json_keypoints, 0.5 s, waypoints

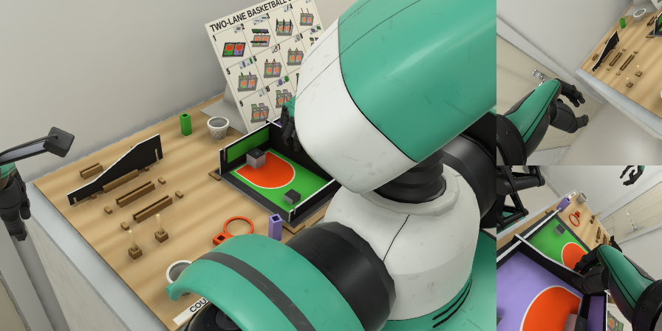R 450 -333 69, 18 7 -98, -1 100 7, 1, tips 15 38 124, 22 54 125, 4 54 126, -10 40 66, -22 39 60. L 444 279 243, 0 0 -100, -94 34 -1, 24, tips 15 -27 124, 24 -67 125, 6 -66 125, -10 -40 66, -22 -40 59. Base. Camera -110 368 707, 57 -54 -62, -69 -72 0
{"right": {"points": [428.9, -340.9, 187.2, 450.3, -343.3, 68.7, 450.2, -322.4, 70.0], "thumb": [14.6, 38.1, 124.1], "index": [22.0, 53.8, 125.3], "middle": [3.6, 54.2, 125.6], "ring": [-10.1, 40.0, 65.6], "little": [-21.7, 39.4, 59.9]}, "left": {"points": [443.9, 279.7, 362.9, 423.6, 287.0, 242.8, 465.4, 272.0, 243.0], "thumb": [15.5, -27.0, 124.3], "index": [23.8, -66.5, 125.5], "middle": [6.4, -66.4, 125.5], "ring": [-9.7, -40.5, 66.2], "little": [-21.6, -39.5, 59.3]}, "base": [0.0, 0.0, 0.000]}

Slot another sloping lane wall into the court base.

{"right": {"points": [428.7, -340.7, 185.5, 450.2, -346.0, 66.9, 450.0, -319.3, 68.6], "thumb": [14.6, 34.7, 124.5], "index": [21.9, 57.5, 125.7], "middle": [2.8, 57.7, 125.8], "ring": [-10.2, 40.1, 65.4], "little": [-21.5, 39.4, 60.1]}, "left": {"points": [443.9, 279.7, 362.9, 423.6, 287.0, 242.8, 465.4, 271.9, 243.0], "thumb": [15.3, -26.7, 124.2], "index": [23.8, -66.4, 125.4], "middle": [6.5, -65.9, 125.5], "ring": [-9.7, -40.5, 66.3], "little": [-20.7, -39.5, 58.9]}, "base": [0.0, 0.1, 0.000]}
